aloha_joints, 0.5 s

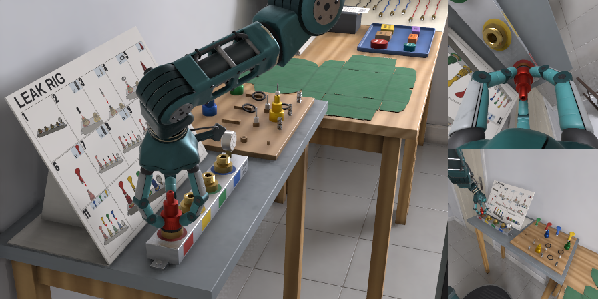R joints -43 40 37 -34 -99 -58, 456 268 53, 0 0 -100, -21 98 0, 28, tips 0 -21 151, 19 11 152, -20 12 152. Torso joints 842. Base. Camera 262 1167 605, 11 -90 -43, -99 -12 0
[-0.752, 0.699, 0.649, -0.597, -1.724, -1.013, 0.19, 0.000, -0.021, 0.151, 0.019, 0.011, 0.152, -0.020, 0.012, 0.152, 0.842, 0.000, 0.000, 0.000]

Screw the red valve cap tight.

[-0.749, 0.704, 0.647, -0.596, -1.723, -1.017, 0.21, 0.000, -0.022, 0.151, 0.020, 0.012, 0.152, -0.022, 0.013, 0.152, 0.842, 0.000, 0.000, 0.000]
